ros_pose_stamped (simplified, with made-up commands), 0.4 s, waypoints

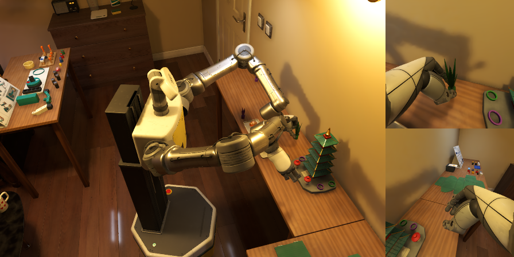R 638 -132 973, 46 18 -87, 36 -93 0, 22, tips 15 31 134, 25 70 135, 6 69 135, -11 43 72. L 691 222 859, 41 -27 -87, -54 -84 1, 6, tips 16 -35 133, 17 -66 135, 7 -49 68, -11 -47 60. Base. Camera 424 -972 1995, -17 71 -68, 98 16 -8
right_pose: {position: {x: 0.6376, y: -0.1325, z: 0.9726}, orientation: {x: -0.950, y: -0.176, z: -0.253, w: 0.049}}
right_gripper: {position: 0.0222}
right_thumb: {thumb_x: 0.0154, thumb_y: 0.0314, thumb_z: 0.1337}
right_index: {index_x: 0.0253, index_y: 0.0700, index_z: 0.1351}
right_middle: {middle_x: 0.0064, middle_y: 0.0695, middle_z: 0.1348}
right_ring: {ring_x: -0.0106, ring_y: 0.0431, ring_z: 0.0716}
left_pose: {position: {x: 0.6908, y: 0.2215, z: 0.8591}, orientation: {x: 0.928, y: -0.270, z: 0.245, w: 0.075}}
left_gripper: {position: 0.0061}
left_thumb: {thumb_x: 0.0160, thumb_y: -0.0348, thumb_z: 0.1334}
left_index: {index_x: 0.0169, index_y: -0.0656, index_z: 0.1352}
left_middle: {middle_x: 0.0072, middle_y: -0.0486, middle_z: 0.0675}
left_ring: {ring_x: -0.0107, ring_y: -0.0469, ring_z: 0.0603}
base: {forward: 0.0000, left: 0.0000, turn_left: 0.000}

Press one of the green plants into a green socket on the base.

right_pose: {position: {x: 0.6375, y: -0.1327, z: 0.9726}, orientation: {x: -0.950, y: -0.176, z: -0.253, w: 0.050}}
right_thumb: {thumb_x: 0.0157, thumb_y: 0.0309, thumb_z: 0.1337}
right_index: {index_x: 0.0253, index_y: 0.0699, index_z: 0.1350}
right_middle: {middle_x: 0.0064, middle_y: 0.0694, middle_z: 0.1346}
right_ring: {ring_x: -0.0107, ring_y: 0.0431, ring_z: 0.0716}
left_pose: {position: {x: 0.7397, y: 0.1526, z: 0.8559}, orientation: {x: 0.914, y: -0.311, z: 0.246, w: 0.088}}
left_gripper: {position: 0.0000}
left_thumb: {thumb_x: 0.0200, thumb_y: -0.0727, thumb_z: 0.1155}
left_index: {index_x: 0.0248, index_y: -0.0266, index_z: 0.1142}
left_middle: {middle_x: 0.0071, middle_y: -0.0486, middle_z: 0.0674}
left_ring: {ring_x: -0.0107, ring_y: -0.0470, ring_z: 0.0603}
